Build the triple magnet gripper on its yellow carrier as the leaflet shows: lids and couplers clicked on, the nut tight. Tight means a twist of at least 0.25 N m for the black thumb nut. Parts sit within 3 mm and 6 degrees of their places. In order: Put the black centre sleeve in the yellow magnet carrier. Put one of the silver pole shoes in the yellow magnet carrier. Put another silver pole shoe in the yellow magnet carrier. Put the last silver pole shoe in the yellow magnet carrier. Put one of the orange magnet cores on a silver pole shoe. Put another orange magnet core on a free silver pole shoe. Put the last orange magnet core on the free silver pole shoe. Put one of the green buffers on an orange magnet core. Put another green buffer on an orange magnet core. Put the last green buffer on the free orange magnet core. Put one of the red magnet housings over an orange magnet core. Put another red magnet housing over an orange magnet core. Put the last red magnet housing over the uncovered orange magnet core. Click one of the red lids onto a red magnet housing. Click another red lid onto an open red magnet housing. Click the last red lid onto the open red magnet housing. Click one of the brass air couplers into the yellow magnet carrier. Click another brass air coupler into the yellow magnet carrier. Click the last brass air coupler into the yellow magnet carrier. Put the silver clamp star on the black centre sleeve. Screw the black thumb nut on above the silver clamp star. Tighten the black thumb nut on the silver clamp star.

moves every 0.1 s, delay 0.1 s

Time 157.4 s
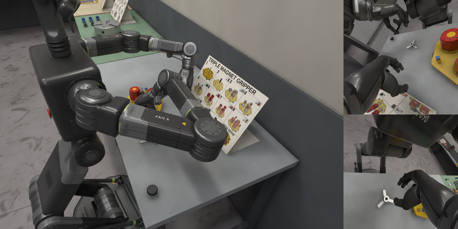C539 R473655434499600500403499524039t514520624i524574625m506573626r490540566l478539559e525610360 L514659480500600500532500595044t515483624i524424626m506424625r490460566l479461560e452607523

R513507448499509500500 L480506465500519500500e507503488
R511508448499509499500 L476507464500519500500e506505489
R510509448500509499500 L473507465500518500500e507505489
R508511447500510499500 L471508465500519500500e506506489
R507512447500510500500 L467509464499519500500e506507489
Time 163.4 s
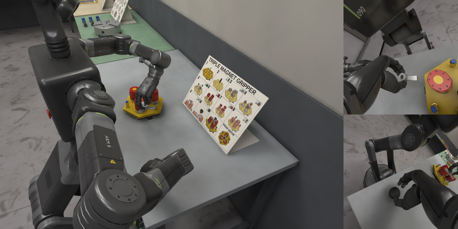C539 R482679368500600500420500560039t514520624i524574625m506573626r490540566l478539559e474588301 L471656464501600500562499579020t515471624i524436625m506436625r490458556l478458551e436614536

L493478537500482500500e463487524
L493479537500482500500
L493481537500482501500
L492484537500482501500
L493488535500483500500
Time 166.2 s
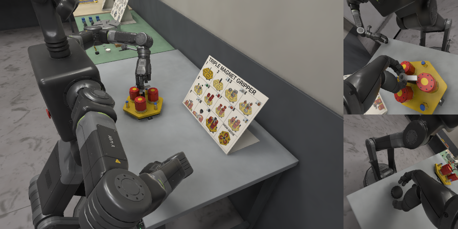C539 R482683368500600500420500560054t515512624i524581625m506581626r490540566l478539559e477589302 L464655499501600500507500600020t515471624i524436625m506436625r490458556l478458551e399610553

R499504501 L500505501
R500504501 L500505501
R500502501 L500505501
L500505501
L500505501
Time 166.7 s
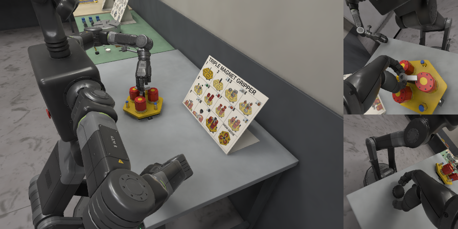C539 R482685368500600500420500560054t515512624i524581625m506581626r490540566l478539559e478590303 L464658499500600500507500600020t515471624i524436625m506436625r490458556l478458551e399611553

L500505501
L501505501
L501505501
L500504501
hold
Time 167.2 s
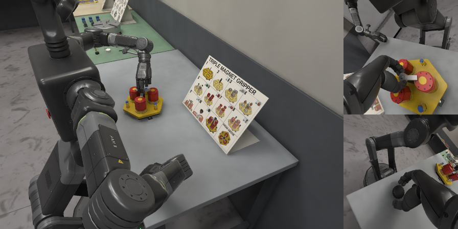C539 R482685368500600500420500560054t515512624i524581625m506581626r490540566l478539559e478590303 L464660499501600500507500600020t515471624i524436625m506436625r490458556l478458551e399613552

hold
Rt500506500i500494500m500494500 Lt500490497i499506498m500505498
Rt500512500i500489500m500488500 Lt501500500i500501500m500501500
Rt500512500i500488500m500487500 L500500501t500501500i500499500m500499500
Rt500511500i500487500m500487499 Lt500501500i500498500m500498500
Rt500499500i500499500m500498499 Lt500501500i500497500m500497500
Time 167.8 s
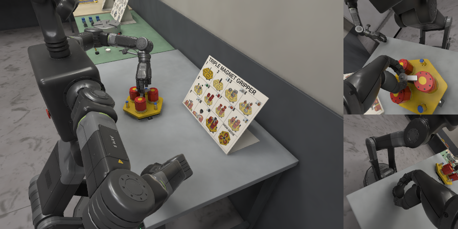C539 R482685368500600500420500560035t515521624i524571626m507571626r490540566l478539559e478590303 L464660499501600500507500600023t515473624i524435626m506435626r490458556l478458551e399613552

Rt500508498i499498499m500496498r500500499l501500499 L500499501t500502500i500497500m500497500
Rt501517496i499495498m499494497r500500497l501500497 L500498501t500507500i500491500m500492500r500500503l500501503
Rt502523494i499491497m499491496 L500496501t500506500i500491500r500501503
R500494502t502520495r500500497 L500491501t500504500i500495500m500496500r500502507l501502506
R499488505500499500500t502522494i499489497m500488496r500500497l500500498 L500486501r500501505l500501503
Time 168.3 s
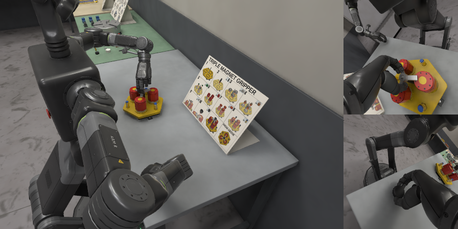C539 R482685368500600500420500560033t515522624i524570625m506570625r490540563l479539557e478590303 L464659499501600500507500600038t515479624i524426625m506427625r490459559l478459553e399613553

R497481517500495500500t501521495l500500498 L498483505i500501500r500500504l500500503
R495477529500491500500r500500497l500501498 L496483512500498500500r500500502l500500502
R494475541500488500500 L493485520500496500500r500500502
R492475549500487500500r500501497l500501498 L491487527500495501500r500500502e479489504
R491476554500486500500 L490489532500495501500l501500501e478489503
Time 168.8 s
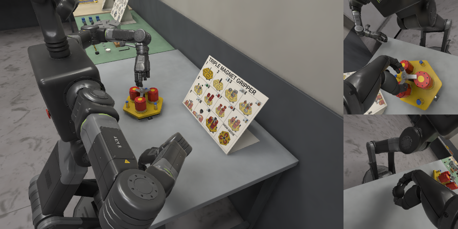C539 R480674381500600500413500549032t515522624i524569625m506569625r490540560l479540554e483593305 L462651505501600501503499600039t515480624i524426625m506427625r490460565l478460558e395609553

R491477554500485500500 L489491533500494500500r500500501e476490502
R492479554500485500500t501522494i498490498m500489497r500501498l500501498e555526553 L489494533500494500500
R492480554500485500500e553521562 L488496534500494500500l500501501
R492481553500485500500e547516569 L488497534500494500500
R491481554500484501500r499501499e541512574 L487498534500493500500
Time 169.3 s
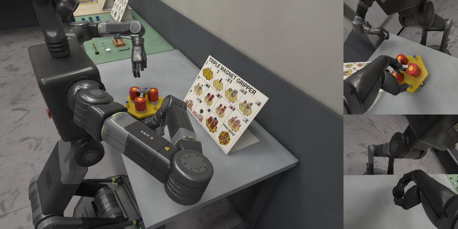C539 R476663408501600500403501524032t515522624i524570625m506569626r490541557l478542551e510607328 L456648522501600500493500600038t515480624i524426625m506427625r490460566l479461559e383605554

R491482553500484501500e532507576 L487500533500494501500
R492482553501484500500e523503577 L487501533500494500500
R491483554501485500500e516500576 L487502533500494500500
R491483554501485500500e508497577 L487503533501494500500
R490484553500484500500e501495574 L489505530501494500500
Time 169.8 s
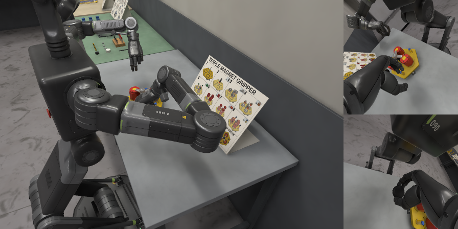C539 R472655436500600500400500496032t515522624i524570625m506569626r490542556l478542551e526610368 L450649540500600500481500598038t515480624i524426625m506427625r490460566l478461560e374603554

R490484554501484500500e494493573 L490506528501494500500
R490485553501484500500 L491507523500496500500
R491487552501484500500 L492508518500497501500
R491488553501484499500 L495509512500497501500
R491488554500485499500e471488563 L497509508501498500500
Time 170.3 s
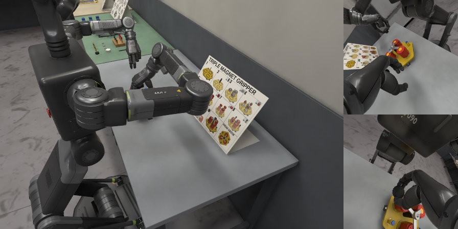C539 R468647465499600500406499467032t515522624i524570625m506569626r490542556l478542551e523607405 L445653553500600500473500596038t515480624i524426625m506427625r490460566l478461560e370603553

R492489553500484500500e466479560 L498507503
R492492553501484500500e461470556 L499504500
R493496547501486499500e458473550
R494500540501488499500e458486541 L500500498
R496509526501492500500e468500529
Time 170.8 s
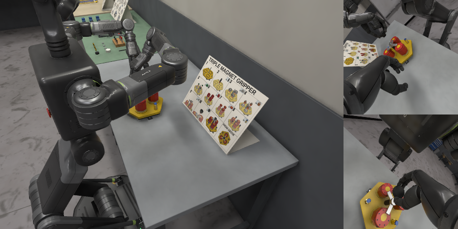C539 R465644490499600499416499445032t515522624i524570625m506569626r490542556l478542551e505597435 L445656555500600500472500596038t515480624i524426625m506427625r490460566l478461560e370604553

R498516513501496500500
R501517504
R501512500
R500507498501500499500
R499502498
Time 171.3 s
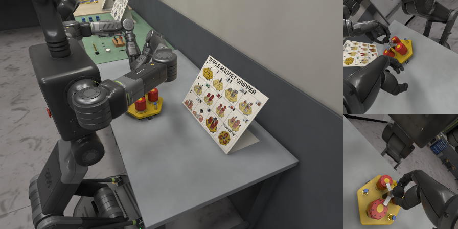C539 R464651498499600500421499439032t515522624i524570625m506570626r490542556l478542551e496599443 L445656555500600501472499596038t515480624i524426625m506427625r490460566l478461560e370604553

hold
hold
hold
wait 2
R500499497 L500498497
R500499496 L500498496
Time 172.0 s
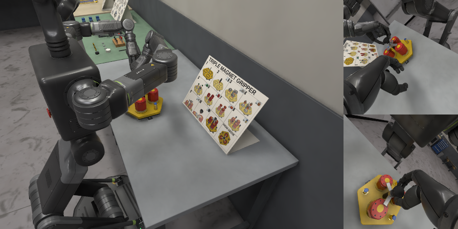C539 R464651498500600500421500439032t515522624i524570625m506570626r490542556l478542551e496599443 L445656555500600501472499596038t515480624i524426625m506427625r490460566l478461560e370604553

hold
hold
R499498498
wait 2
R500500498
R500501498
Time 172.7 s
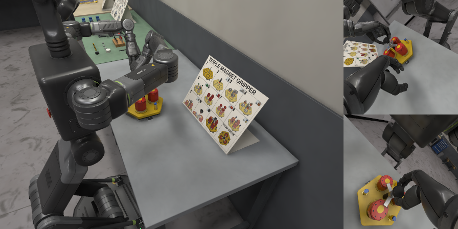C539 R464651497500600500421500439032t515522624i524570625m506570626r490542556l478542551e497599442 L445656554500600501472499596038t515480624i524426625m506427625r490460566l478461560e370604553

R500502498
R499502498
R499503499
R500504499
R500505499
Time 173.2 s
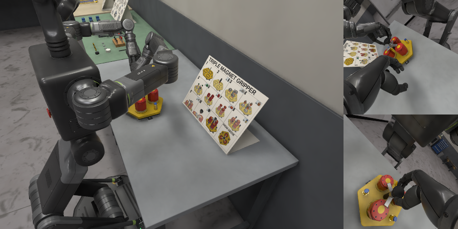C539 R464653497500600500421500439032t515522624i524570625m506570626r490542556l478542551e497600442 L445656554500600501472499596038t515480624i524426625m506427625r490460566l478461560e370604553

R500504498
R500502498
R500499498
hold
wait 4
R500499498500503500500
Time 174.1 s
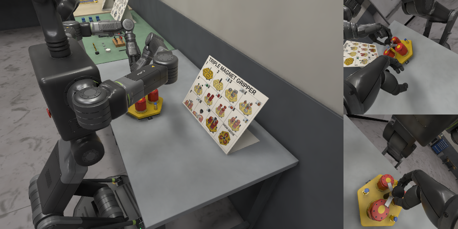C539 R464653497500600500421500439032t515522624i524570625m506570626r490542556l478542551e497601442 L445656554500600501472499596038t515480624i524426625m506427625r490460566l478461560e370604553

R500500498500512500500
R500500498500524500500
R500500498501537500500
R500500498501546500500
R501500498500550500500
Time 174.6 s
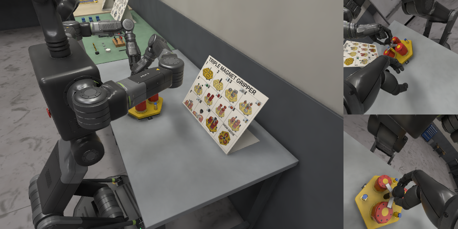C539 R463653497500600500406500466032t514522624i524569625m507570626r490542556l478542551e504603436 L445656554500600500472500596038t515480624i524426625m506427625r490460566l478461560e370604553

R501500499500550500500
R501501499501551500500m499487496r500501500
R501501498501551500500
R501500498500551500500
R501500498501549499500
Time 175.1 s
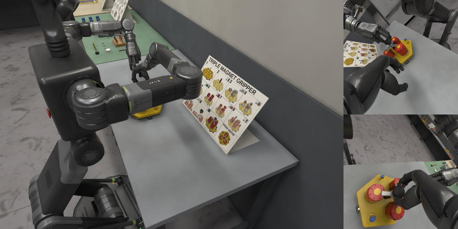C539 R463653498501600500415501552032t514523624i524570625m506570626r490542556l478542551e517601418 L445656554500600501472499596038t515480624i524426625m506427625r490460566l478461560e370604553

R502501498502546498500
R502501497501546498500
R501501497500552501500
R500501498500554502500t503520495i499488497m500487495
R500501498500553501500
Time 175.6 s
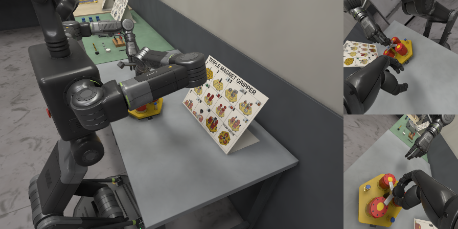C539 R463654499501600499484501599032t515523624i524570625m506570626r490543556l478542551e518587415 L444656554500600500472500596038t515480624i524426625m506427625r490460566l478461560e370604553

R500501498500552499500
R500501498500551499500
R500500498500551499500
R500501498499551499500
R500501498499550499500
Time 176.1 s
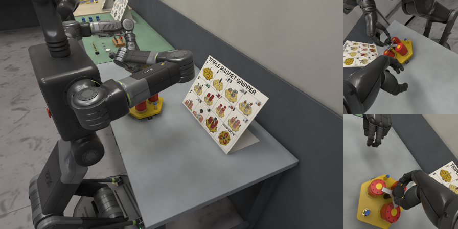C539 R464654499500600500569500573032t516522624i524570625m506569625r490543556l478542551e509592431 L445656554500600501472499596038t515480624i524426625m506427625r490460566l478461560e370604553

R500500498499547499500
R500500498500538499500
R500501498500527499500
R500500498500514500500
hold
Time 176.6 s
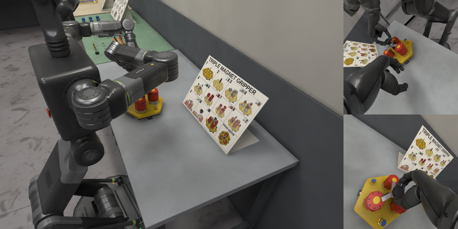C539 R464654499500600500600500509032t516522624i524569625m506569625r490543556l478542551e496599443 L445656554500600501472499596038t515480624i524426625m506427625r490460566l478461560e370604553

hold
R505501499t501517496i498492498m500491497
R510501500t500507499i499497499m500496499e503496498
R516501500t500501500i500501500m500501500
R520501501499499499500t500502500i501503501m500504501
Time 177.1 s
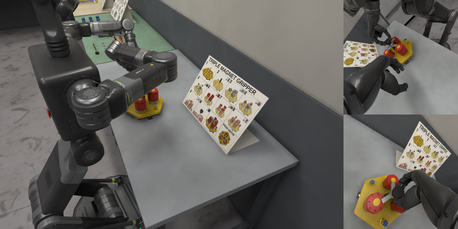C539 R465654499499600500600501505033t515519624i524567625m506567625r490543556l478542551e496599442 L444656554500600501472499596038t515480624i524426625m506427625r490460566l478461560e370604553

R521501507499492499500t501505500i501505501m500505501
R520502514500485499500t501509499i500504500m500504500
R516502516501482499500t502513500i500506500m500506500r500500501l500500501
R514501515500481498500t501513500i500511500m500511500r500500503l501498503e506500495
R513501512500481498500t495509500i500515500m500515500r500499503l501498505e508507493
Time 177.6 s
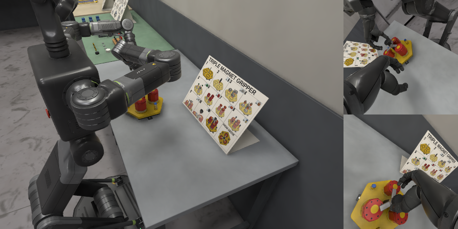C539 R471654504498600499597502523058t520500624i524573625m506573625r490543556l478542551e500597439 L444656554500600501472499596038t515480624i524426625m506427625r490460566l478461560e370604553

R512501509500480499500t492504501i499516500m500516500r500498507l500499503e510513490
R510500505501479499500t489500501l500499502e512514487
R508500502501479499500t487498500r500500504l500500502
R504501498500479499500t486497499r500500502
R500500496500479500500t486493498r500500502l500500502e512508486
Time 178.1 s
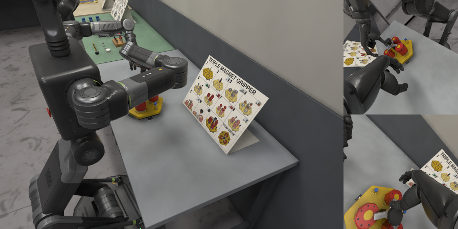C539 R475654510500600500586500551070t523507625i524592625m506592626r490540564l478539556e506601434 L445656554500600500472500596038t515480624i524426625m506427625r490460566l478461560e370604553

R496500495500478500500t488490498e511513486
R492500494500478500500t492487498l500500502e509510488
R488500493500479499500t497485498
R486499493501479500500t502485499l501500501
R484499494501479500500t506486499
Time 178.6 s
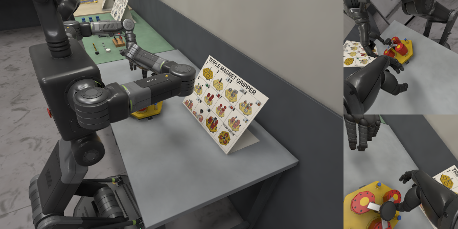C539 R474654508501600499560500580071t504507624i523592625m506592625r490541566l478540559e511604427 L445656554500600501472499596038t515480624i524426625m506427625r490460566l478461560e370604553

R483499496500480500500t510489500
R482499498500480500500t512493500
R482499500500480501500t514497501
R482499503500480501500t513502501
R482499505501480500500t512505501e498498503
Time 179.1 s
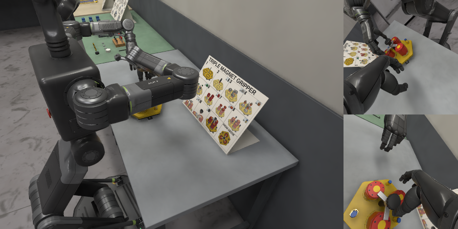C539 R467655507501600499531501595086t507492622i523592625m506592625r490541566l479539559e514605423 L445656554500600501472499596038t515480624i524426625m506427625r490460566l478461560e370604553

R483498507501480500500t510508502e498496504
R487498509501480500500t505509501
R490498509500480500500t501510501
R493498509501480500500t497511501
R496498509501480500500t495509501
